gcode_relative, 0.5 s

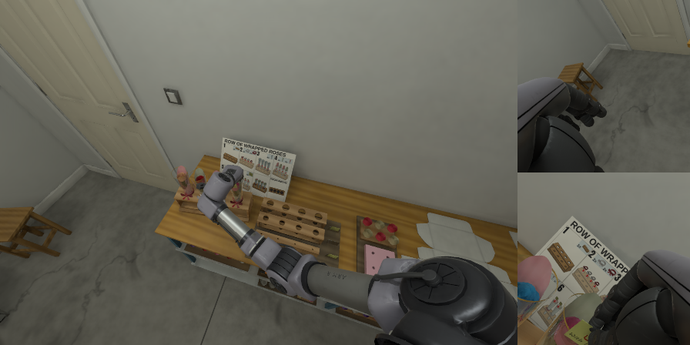R 620 -341 334, 8 -15 -98, 53 -83 17, 0, tips 15 38 124, 21 50 125, 5 50 125, -12 43 55, -28 40 50. L 476 359 333, 0 0 -100, -100 0 0, 96, tips 15 12 123, 26 -105 124, 5 -106 125, -16 -106 122, -40 -102 103. Base. Head -48 52. Camera 210 -56 1024, 41 -46 -79, -74 -67 0

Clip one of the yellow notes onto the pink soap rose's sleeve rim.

T1 G91 G1 X2.2 Y-2.8 Z-6.2
